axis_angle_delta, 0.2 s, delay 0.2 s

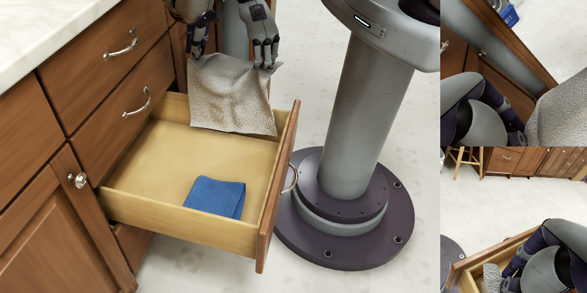R 287 -48 634, -10 -5 -99, 2 100 -6, 0, tips 18 42 137, 23 58 139, 5 55 138, -12 53 134. L 444 -157 631, 9 -7 -99, 48 88 -2, 0, tips 19 -41 137, 23 -57 138, 5 -55 139, -12 -53 134. Camera 559 676 1097, -14 -70 -70, -97 23 -4

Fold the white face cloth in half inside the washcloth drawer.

right position: -0.1 -0.1 0.1; rotation: -0.59 0.77 -0.24 0.7; thumb: 0.2 3.5 -1.7; index: -0.2 -2.1 -1.0; middle: 0.0 -0.9 -0.5; ring: 0.0 0.0 0.0
left position: -0.1 -0.1 0.0; rotation: -0.32 0.57 -0.76 0.6; thumb: 0.2 -3.1 -1.5; index: -0.2 2.0 -0.9; middle: 0.0 1.3 -0.7; ring: 0.0 0.0 0.0
